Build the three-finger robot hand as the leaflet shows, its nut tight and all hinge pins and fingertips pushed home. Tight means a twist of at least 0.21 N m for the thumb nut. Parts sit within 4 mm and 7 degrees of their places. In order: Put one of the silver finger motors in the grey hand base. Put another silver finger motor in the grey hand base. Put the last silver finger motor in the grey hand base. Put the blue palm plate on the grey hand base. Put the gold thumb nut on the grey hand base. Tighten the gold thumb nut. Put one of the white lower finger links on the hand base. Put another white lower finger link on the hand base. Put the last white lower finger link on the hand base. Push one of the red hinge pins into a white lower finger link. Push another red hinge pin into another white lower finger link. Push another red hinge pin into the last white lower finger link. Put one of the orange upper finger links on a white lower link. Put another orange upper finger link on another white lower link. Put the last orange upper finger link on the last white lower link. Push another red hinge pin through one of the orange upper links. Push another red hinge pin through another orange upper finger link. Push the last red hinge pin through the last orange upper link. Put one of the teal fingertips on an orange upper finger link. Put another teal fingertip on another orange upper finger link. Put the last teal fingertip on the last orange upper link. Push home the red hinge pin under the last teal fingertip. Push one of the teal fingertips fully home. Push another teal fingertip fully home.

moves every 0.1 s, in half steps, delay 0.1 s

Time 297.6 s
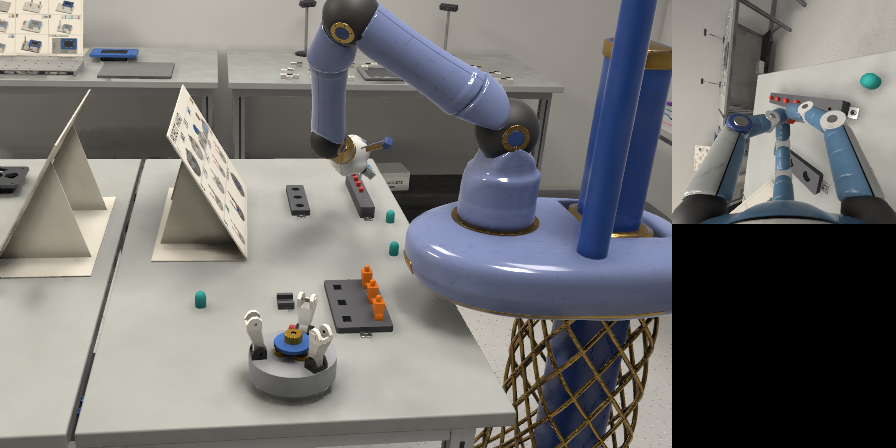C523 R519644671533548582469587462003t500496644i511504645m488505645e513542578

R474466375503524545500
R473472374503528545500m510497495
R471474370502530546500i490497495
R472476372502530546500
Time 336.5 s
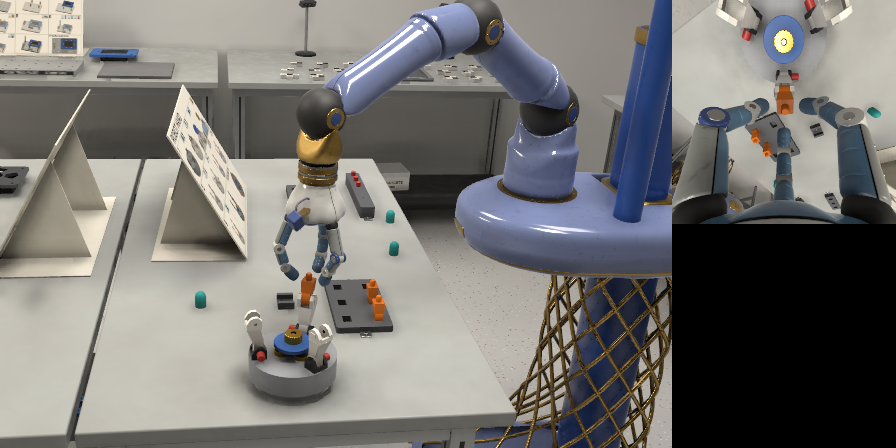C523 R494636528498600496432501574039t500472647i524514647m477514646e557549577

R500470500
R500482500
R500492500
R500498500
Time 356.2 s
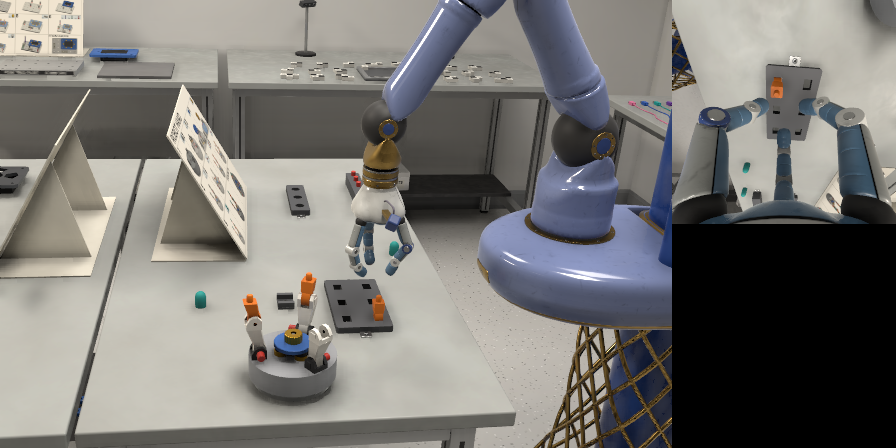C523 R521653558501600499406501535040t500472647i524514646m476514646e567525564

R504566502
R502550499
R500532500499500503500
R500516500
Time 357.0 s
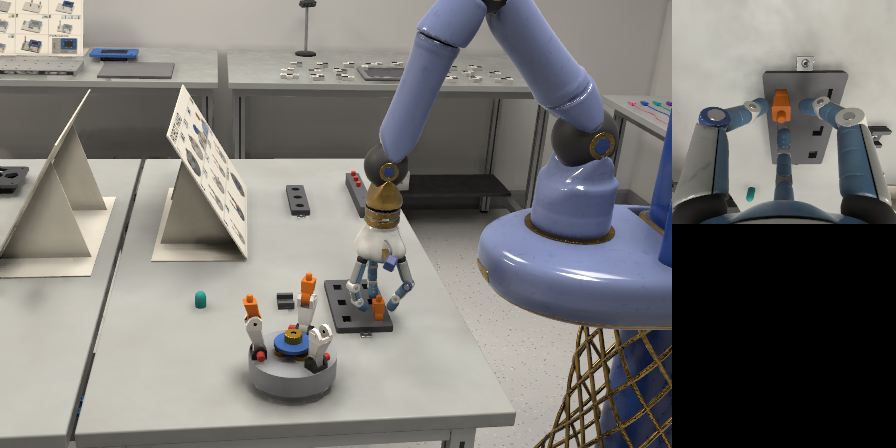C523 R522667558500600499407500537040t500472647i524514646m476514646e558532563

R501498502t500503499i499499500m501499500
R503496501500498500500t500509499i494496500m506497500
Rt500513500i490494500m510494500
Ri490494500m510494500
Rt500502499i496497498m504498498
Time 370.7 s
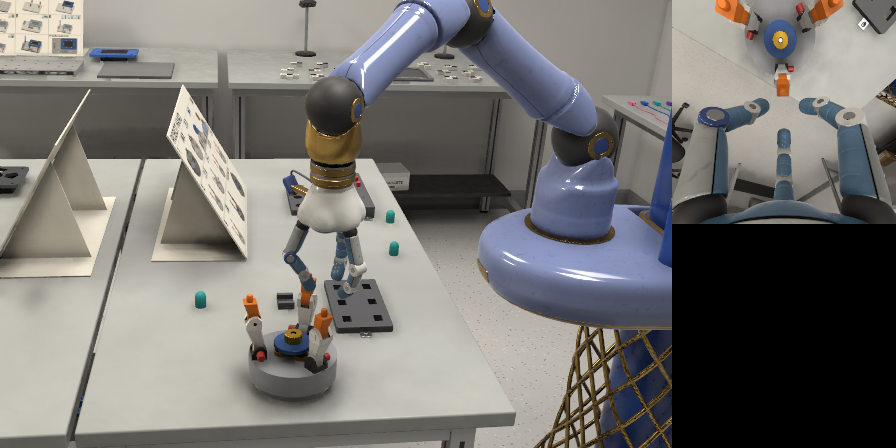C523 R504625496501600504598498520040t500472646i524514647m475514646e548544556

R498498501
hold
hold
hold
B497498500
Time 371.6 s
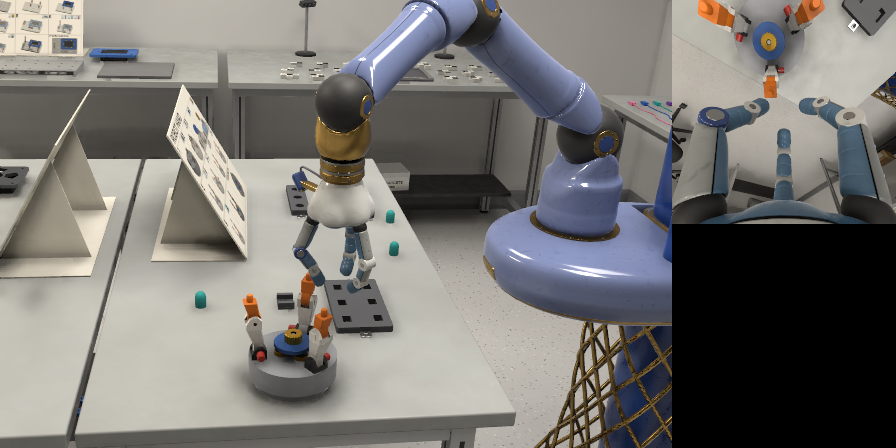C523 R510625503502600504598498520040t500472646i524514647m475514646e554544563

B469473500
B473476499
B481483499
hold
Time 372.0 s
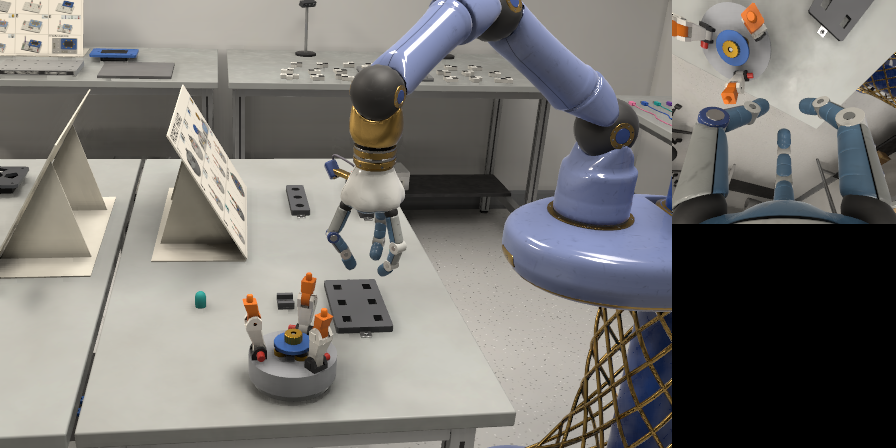C523 R519625515501600504598498519040t500472646i524514647m475514646e564544574

hold
hold
hold
hold
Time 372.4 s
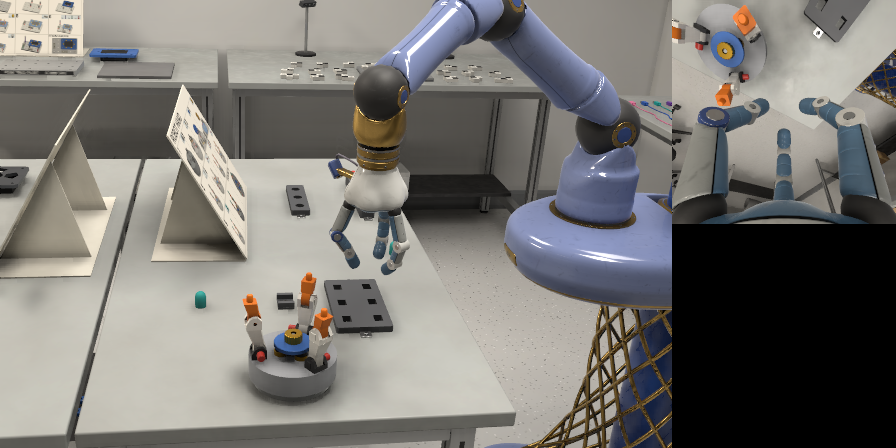C523 R520625515501600504598498519040t500472646i524514647m475514646e564544575

hold
hold
hold
R501500521503504501500t500502500i498499500m502499500
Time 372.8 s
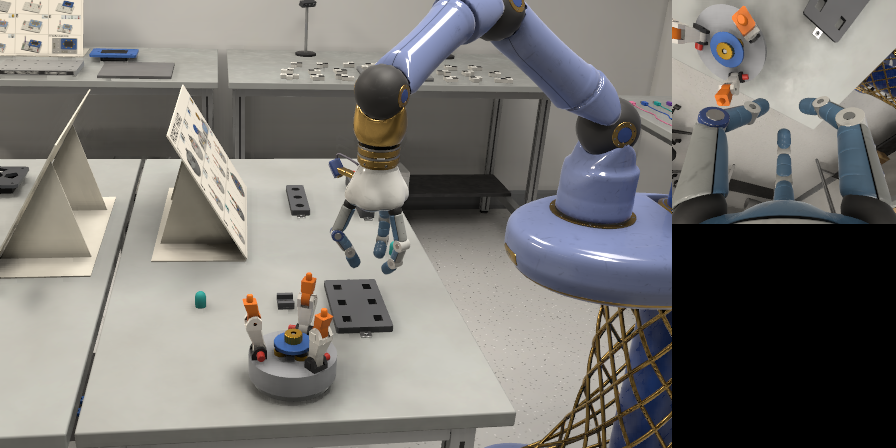C523 R520625515501600504598498519040t500472646i524514647m475514646e564544575

R501500544508510502500t500508500i493496500m507496500
R502500569511518503500t500502500i497498499m503498499
R503502587514522503500t500510496i486492494m513492494
R505504609519526505500t500502500i497498500m502499500
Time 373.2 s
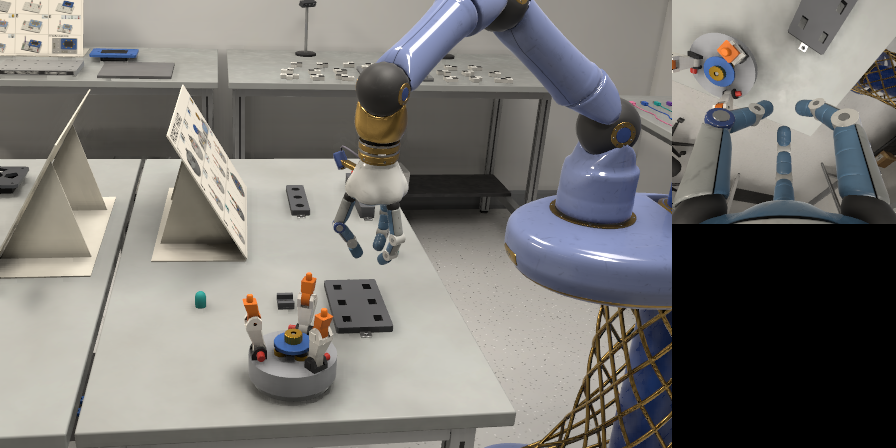C523 R520626528500599511600499508027t500478646i518511645m481511645e567538580

R504504623523530507500t500503501m501499501
R502504632524532509500i501501503m499501503
R500506635523534512500t500502499i497498499m503499499
R503508633523534512500t500513494i483490491m516491492
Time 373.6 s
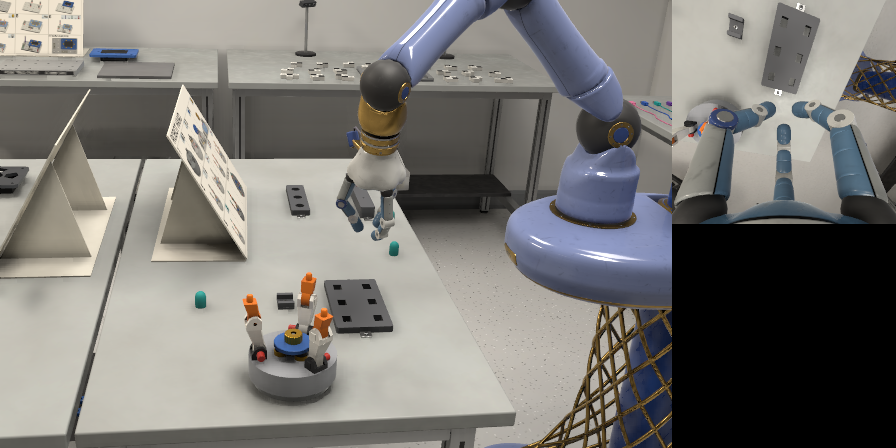C523 R521627554498597526599506486021t500481646i516509646m484510646e574531587

R506508634524532513500t500501500i498499500m501499500
R505508632523532514500t500507498i491495496m508495496
R503510633524532516500t500494504i509505505m493504505
R501514634525532518500i507504503
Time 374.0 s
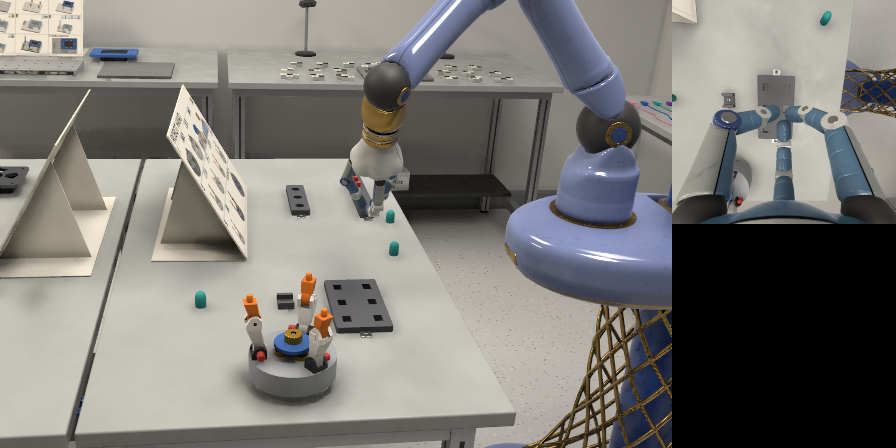C523 R522629582496591541592520465005t500487644i508504643m491505643e579526592

R500518633523530519500
R500518633522528522500m497502501
R501518637522528522500
R500518635523528523500
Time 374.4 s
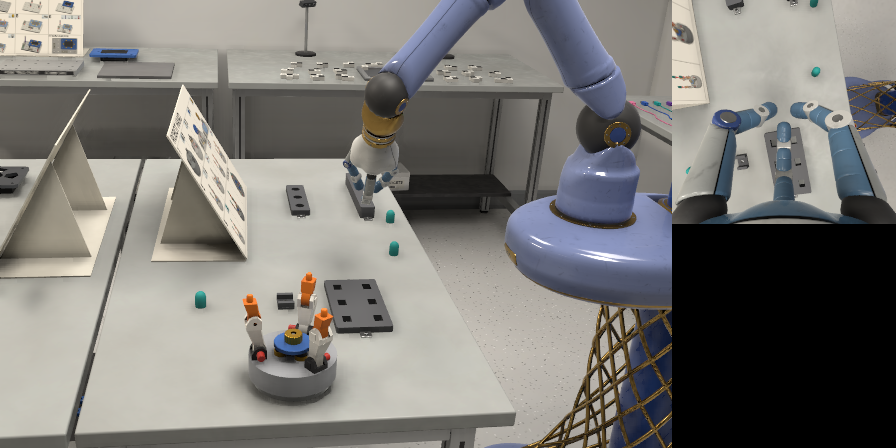C523 R522633610494583556578539451019t500482647i515509646m485509647e580525595

R500520635523526523500
R502520636523526526500
R506522639521524527500
R505524637522524529500
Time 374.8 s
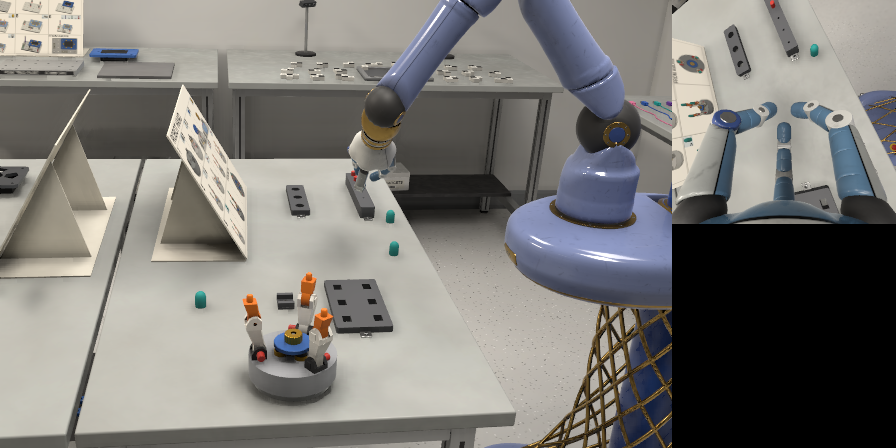C523 R522638638493572569559558445020t500482647i515509646m485509647e576528598

R503526633522522529500e461532524
R502528632522520529500e456540528
R502532632521520532500
R501536630521518534500
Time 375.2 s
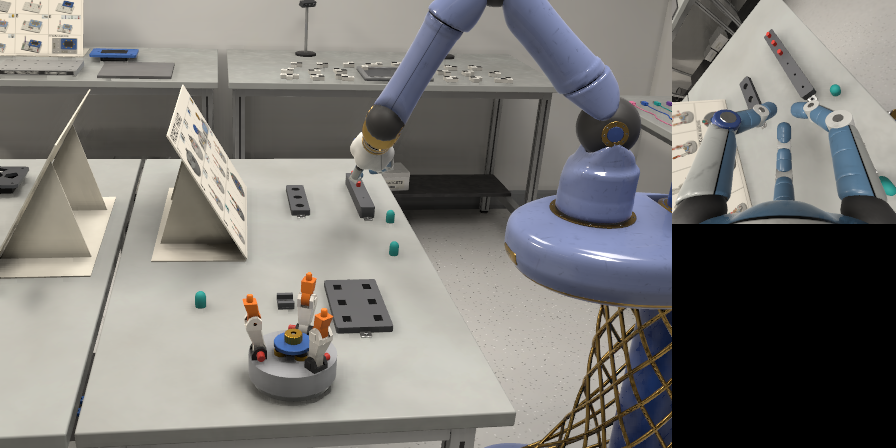C523 R523644666491560580536576447020t500482647i515509646m485509647e567536604

R499538627521516534500
R500546621517514529500
R501556618515512526500
R500560605511508519500
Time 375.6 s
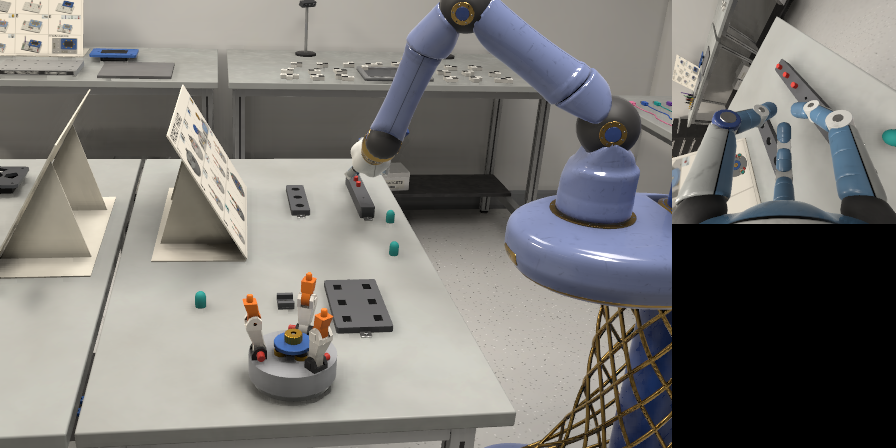C523 R523653692490548587513588454020t500482647i515509646m485509647e557551612

R498560585508504514500
R497552558e482562544
R497544537
R497532530501498502500
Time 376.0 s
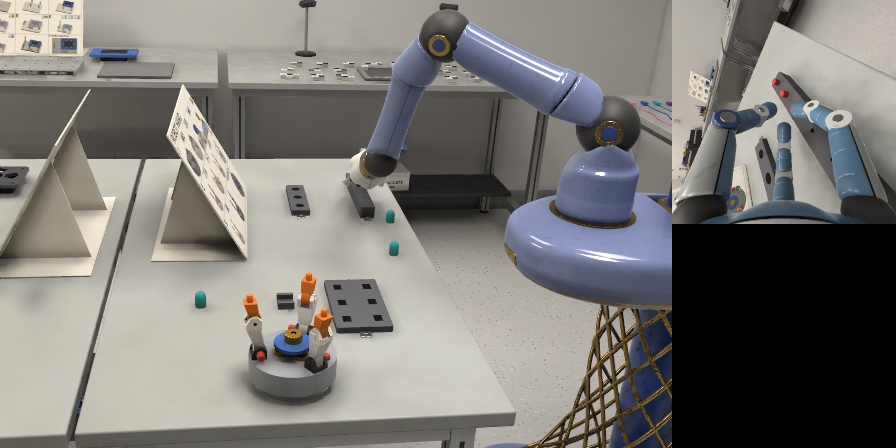C523 R523665706490544589507590457020t500482647i515509646m485509647e552564621

R497520525
R499510517
R498504508
R499502503
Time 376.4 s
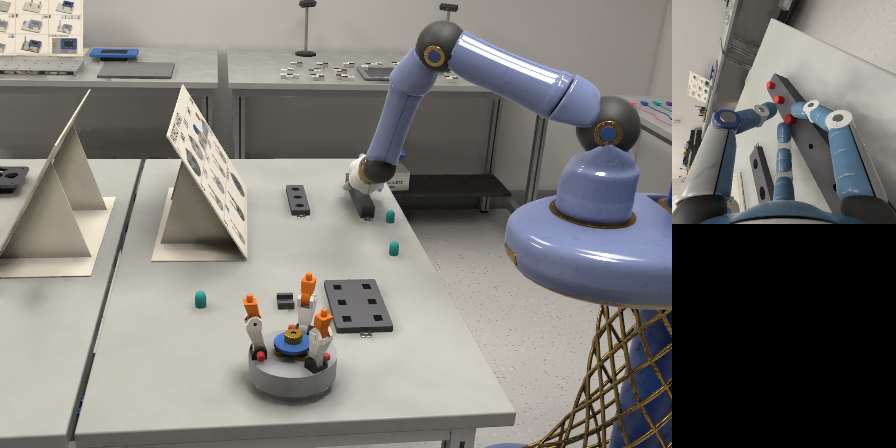C523 R522667710489544589507590457020t500482647i515509646m485509647e552568624

hold
R500500500
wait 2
R499504498t500506499i496498500m504498500
R499506498
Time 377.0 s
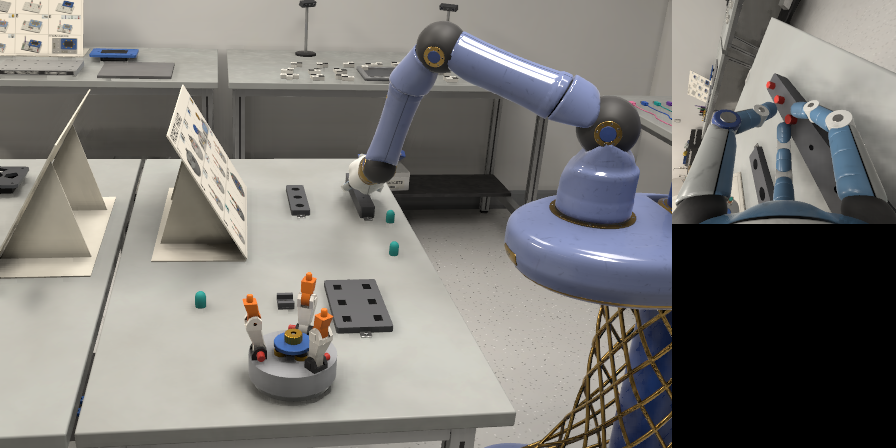C523 R522668710489544589507590457018t500483647i515508646m485508646e552568624

R499506498t500506500i496498500m504498500
R500506500t500504500i495499500m505499500
Rt500504500i500502500m500502500
Rt500505500
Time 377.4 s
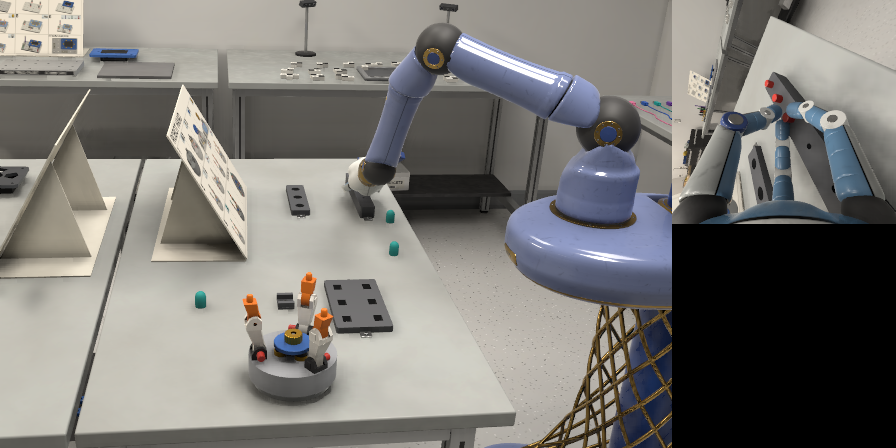C523 R522669709489544589507590457008t500490646i513504647m488505647e552569624

R501500502t500504500i500503500m500503500
R501496502t500504500
R500482500t500501499i496500499m504500499
R500468500t500504497i492497496m509497496
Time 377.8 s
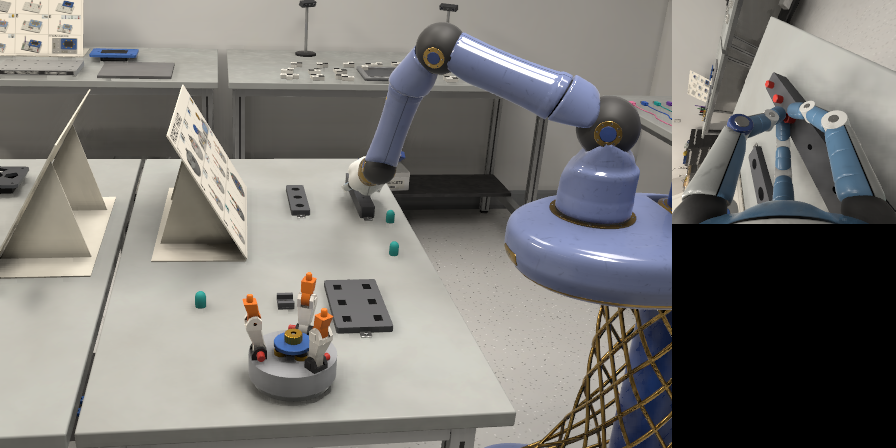C523 R522667710489544589507590457007t500494646i513507647m487507647e552567624

R499456498t500506496i488494494m512494494
R499454491
R499448468498500501500t500504497
R499444440495500503500
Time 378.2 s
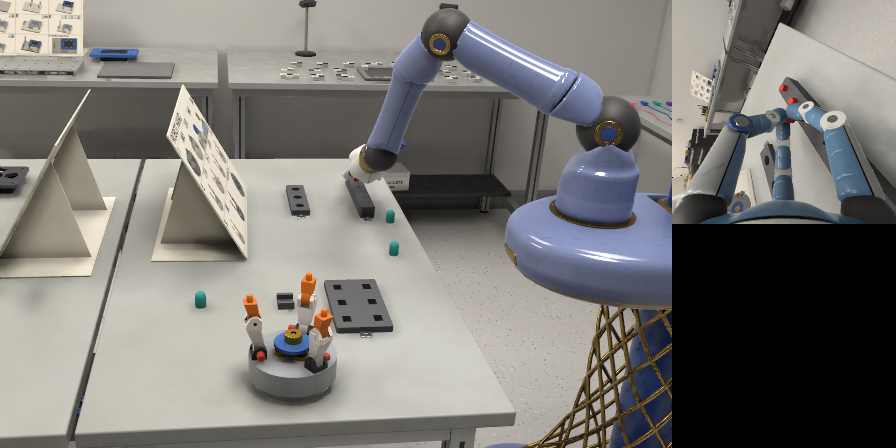C523 R522658707488544589507590456003t500496645i512505646m489505646e555559620

R499452409491502508500
R499460386484504512500
R499468374477504516500t500504498
R499472370471506517500
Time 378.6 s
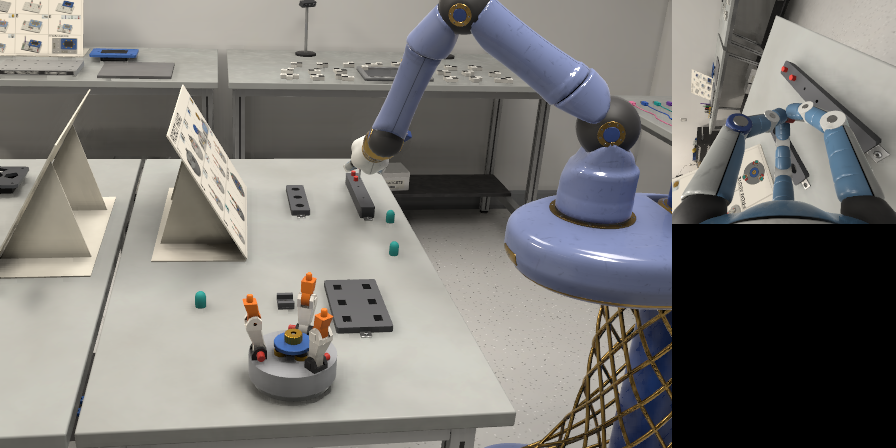C523 R522649685485552584499585447003t500496644i511505646m489505646e562544610

R498474368467508520500
R498478368466508521500
R498484368465508519500e552448478
R499490370464510517500e548458483
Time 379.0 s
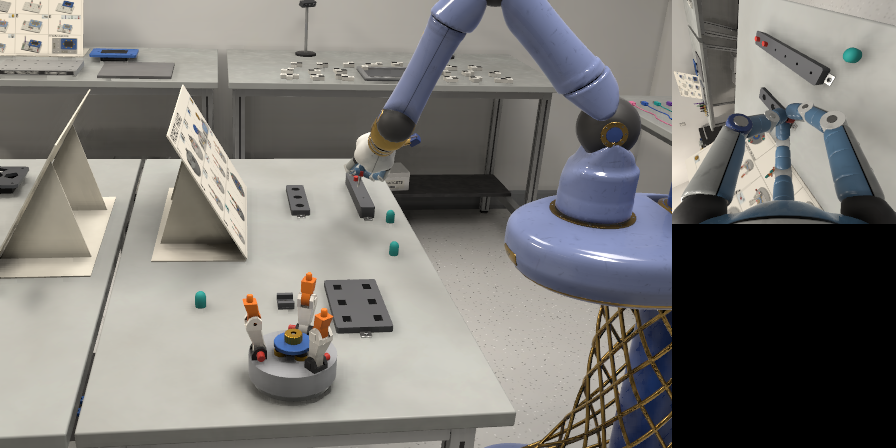C523 R521644657480568571485569429003t500496644i511505646m489505646e573531603

R498494373464512517500e543466481
R499494370464512517500i489497494e540472481
R499494370464512514500
R497494371463512513500m511497494
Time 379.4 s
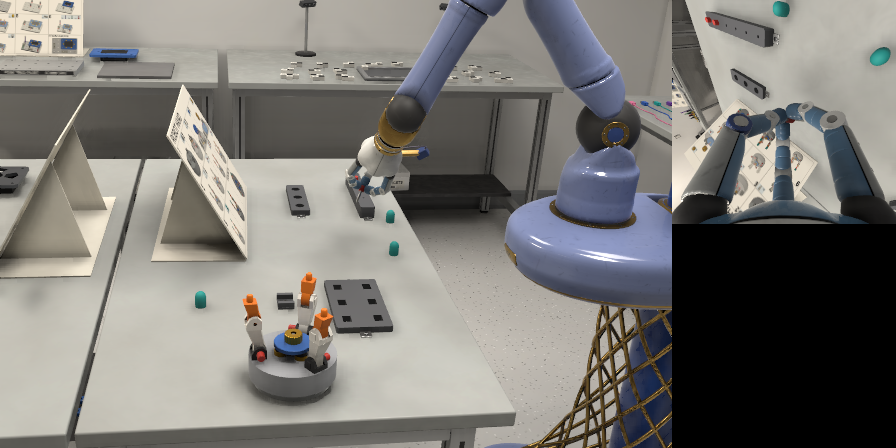C523 R521643630476580554471548417003t500496644i511505646m489505646e581525599

R492494367461514512500i489497495
R492494367462514511500
R494496369461514509500
R494498369461514509500
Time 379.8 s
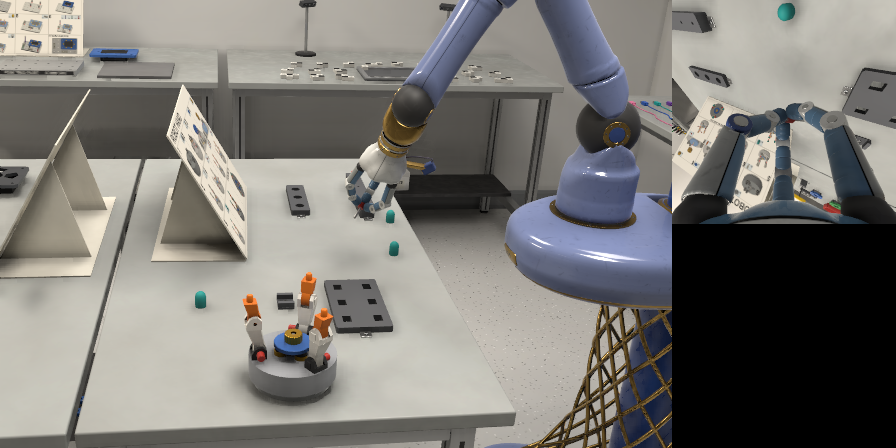C523 R519641602473590534460522411003t500496644i511505646m489505646e586522596

R494498369460516508500
R493500364461516505500t500503499
R493502364461516505500
R496504365460516503500
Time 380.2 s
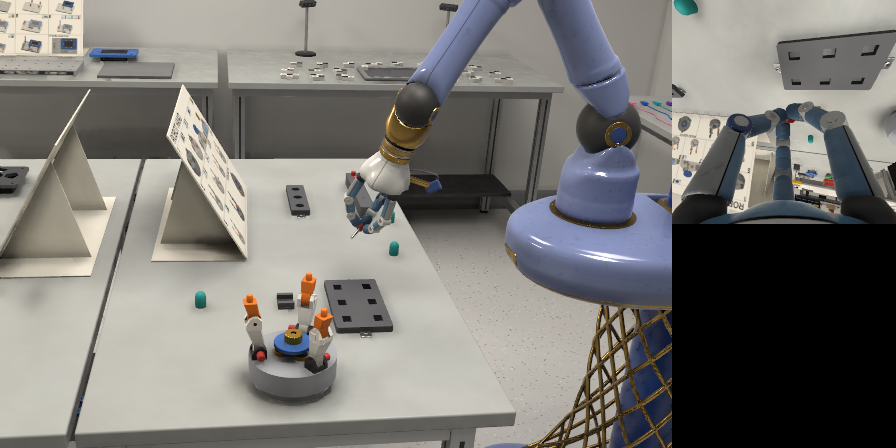C523 R518641574471595513449497414003t500496645i511505646m489505646e585522592

R496502365462516502500t500503498
R495504368461514500500
R492504367461514500500
R491506368461516498500e465526484
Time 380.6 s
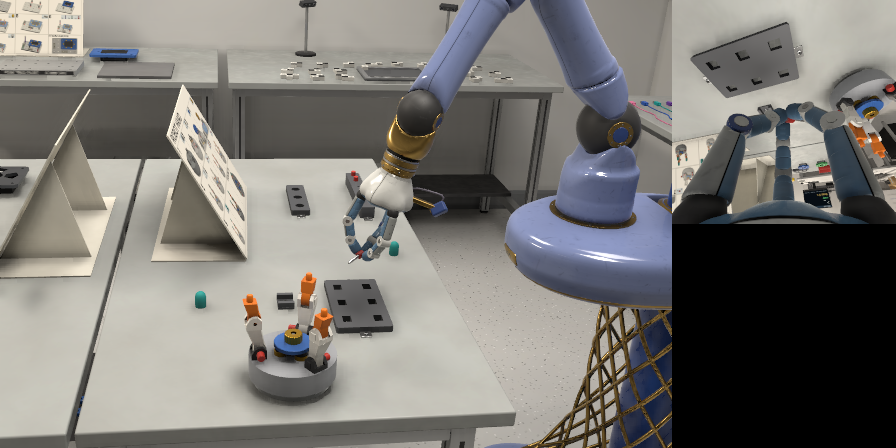C523 R517641546471595491440475424003t500496644i511505646m489505646e581525588

R491508368466514497500e462530476
R489510373473510498500
R489510385480506498500
R489512400487504498500
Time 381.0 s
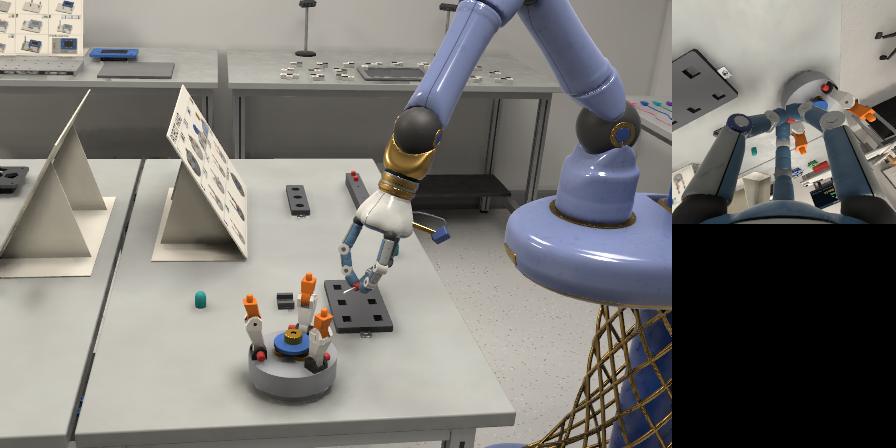C523 R515643520472593476434463435003t500496644i511505646m489505646e574532581

R488514426493502500500i488497494m511497494
R486516450496502500500
R484518470
R484518481
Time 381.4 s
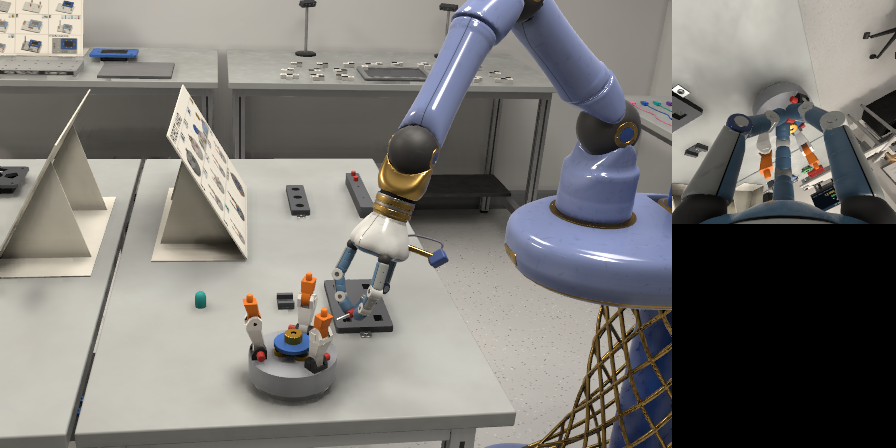C523 R512646508472592473433461437003t500496644i511505646m489505645e571537574

R489514490
Rm512497495
hold
R500500500
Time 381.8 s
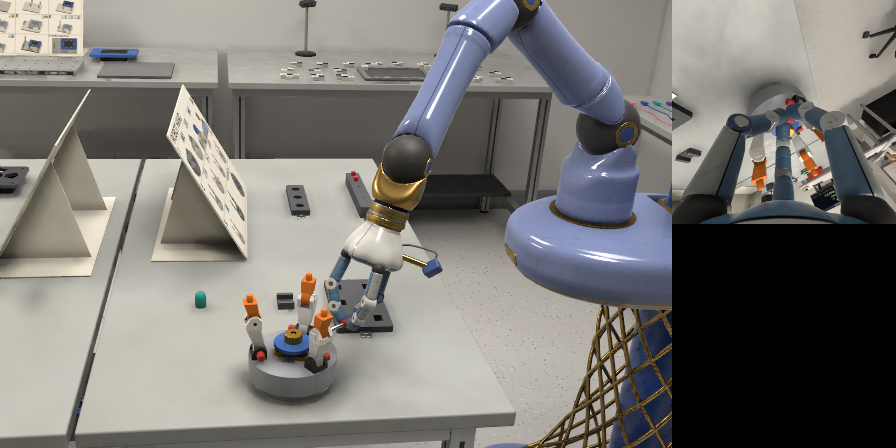C523 R511648507472592473433461437003t500496644i511505646m489505646e569539572

Rt500502499m512497494
hold
hold
R494498494498500504500
R490496487496500505500
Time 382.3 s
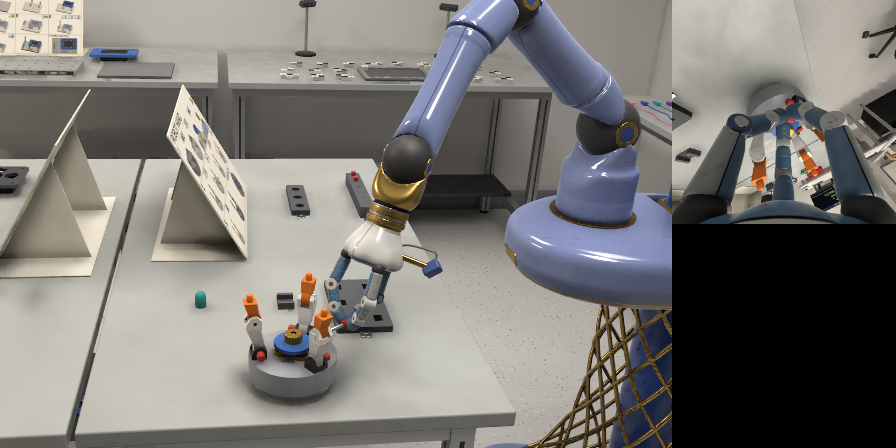C523 R510648507471592473433461437003t500496644i511505646m489505646e569539572

R491498489
hold
R497500499
hold
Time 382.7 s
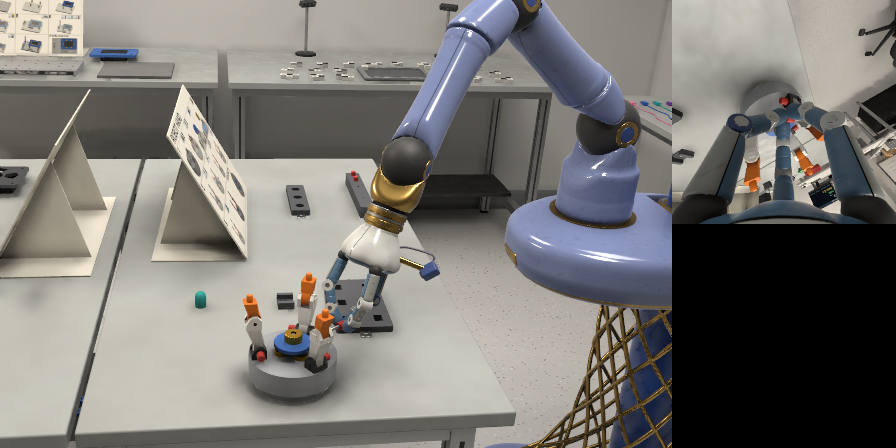C523 R509647505470591471434458438003t500496644i511505646m489505646e569540571

hold
hold
hold
hold
R493498492
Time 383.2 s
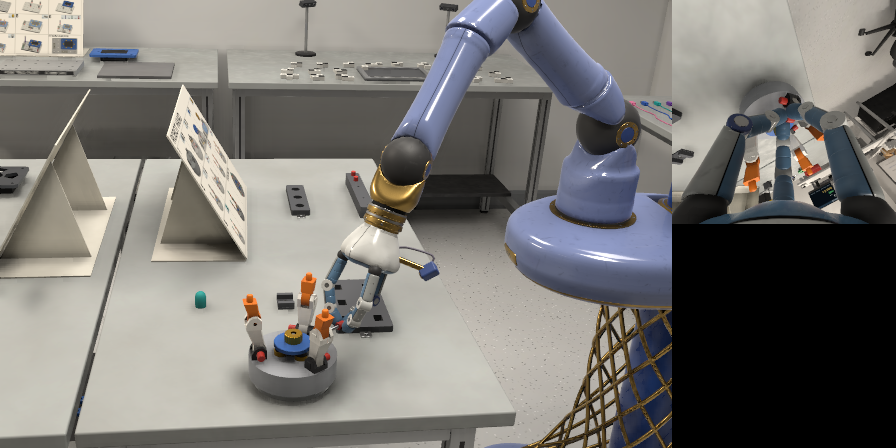C523 R509647505470591471434458438003t500496644i511505646m489505646e569540571

R486498485
R487500487
R494500494i487497494
hold
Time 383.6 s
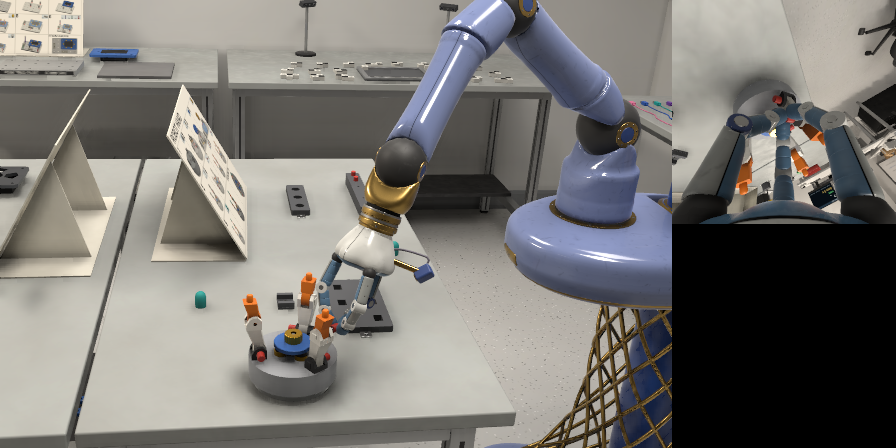C523 R507647503470591472434459438003t500496644i511505646m489505646e568542570

hold
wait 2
Rt500501499i492498496m508498496
Rt500501500i499500500m501500500
Rt500499500i501500500m499500500
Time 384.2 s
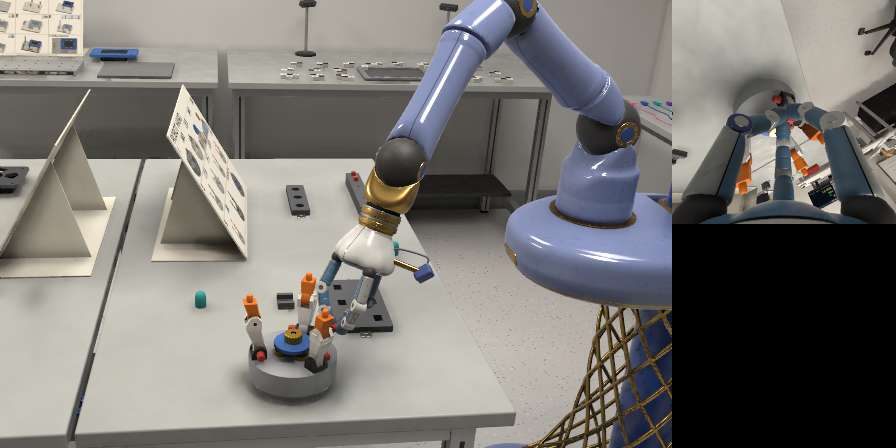C523 R507647503470591471434458438003t500495644i511505646m489505646e568542570

Rt500498500i501501500m499501500
Rt500497500i501501500m499501500
Rt500497500i502502500m498502500
Rt500491501i505504500m496503500
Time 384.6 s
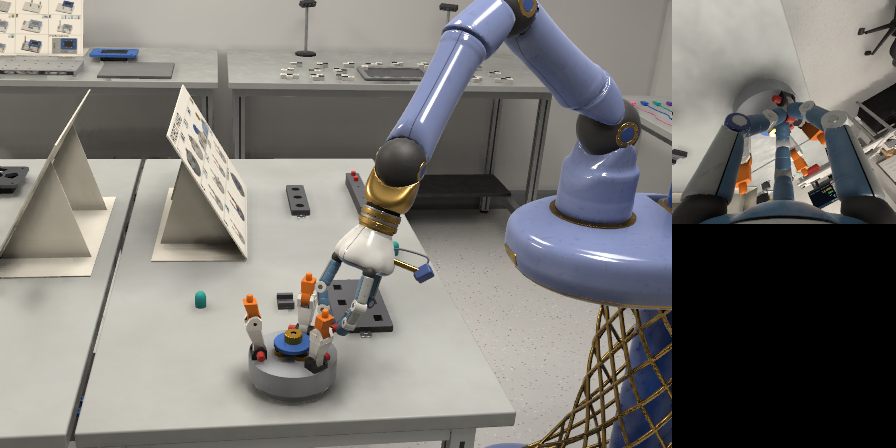C523 R507647503470591471434458438008t500493645i513506646m487506646e568542570

Rt500491501i504503500m496503500
Rt500492501i501502500m498502500
Rt500496501m500501500
R502500503t500498501
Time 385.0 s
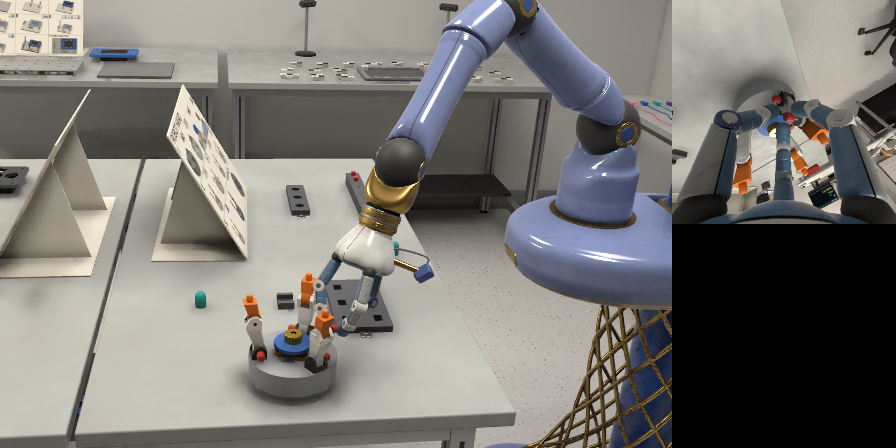C523 R507647503470591471434458438020t500484646i516509646m483509646e568542570

R510500508
R517500513
R523500512
R526502505
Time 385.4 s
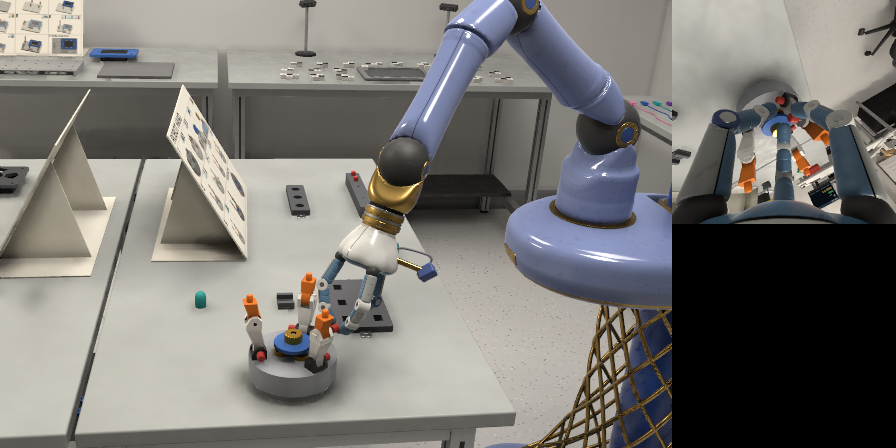C523 R509647504470591471434458438020t500482647i516509646m484509646e570539571

R524504493500500500500
R514504485
R501502486
R491498489
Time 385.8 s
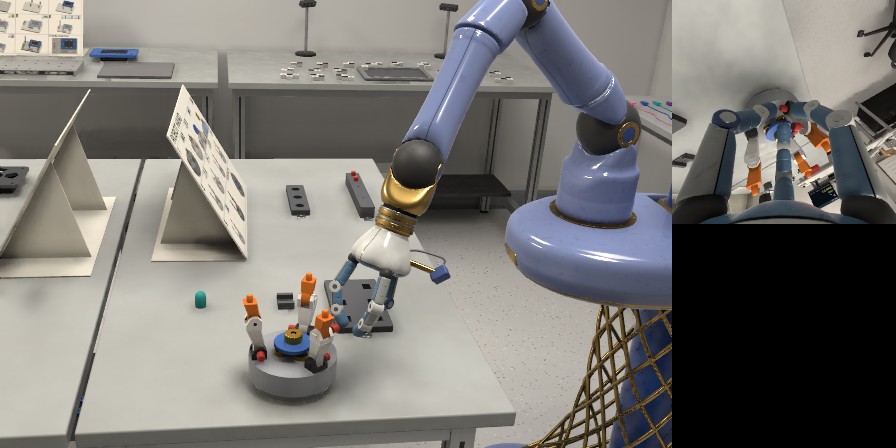C523 R513648503469591471434458438020t500482647i516509646m484509646e571539568

R487498489
R487500489
R490500492
R495498496
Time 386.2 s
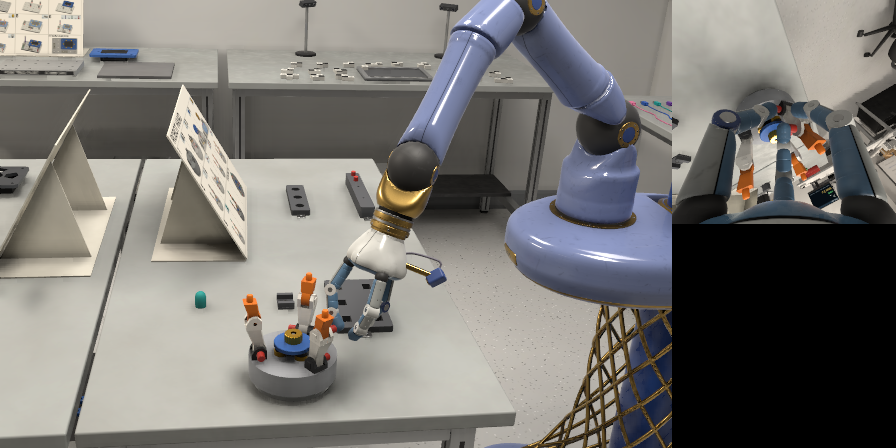C523 R510648501470591471434458438020t500482647i516509646m484509646e570541568

hold
hold
hold
Rm501502501
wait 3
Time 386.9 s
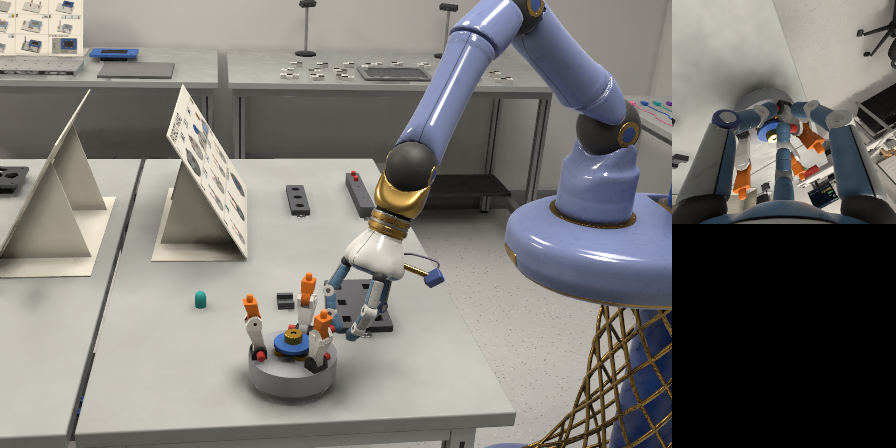C523 R510648500470591471434458438019t500482647i516509646m485508647e570541568

R499498498
R501488502m500503500
R504478502
R505476504
R505478504m499500500
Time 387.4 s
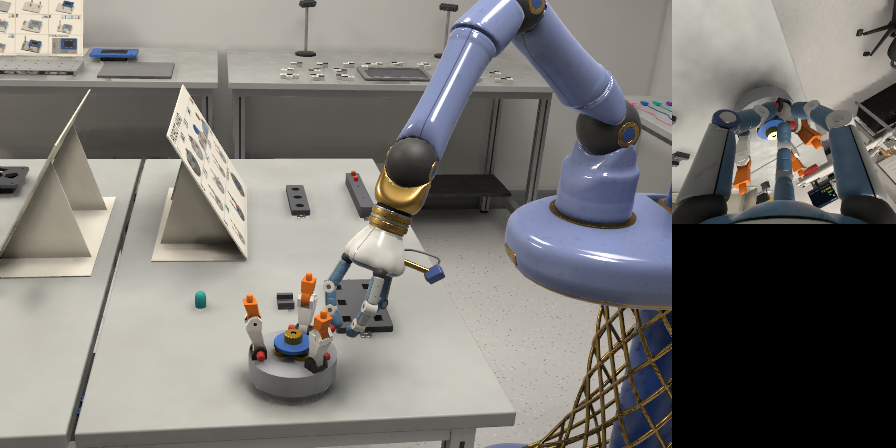C523 R510645501469591471434458438020t500482647i516509646m485510647e571539569

R502486503
R501490502m500499500
Rm500499500
hold
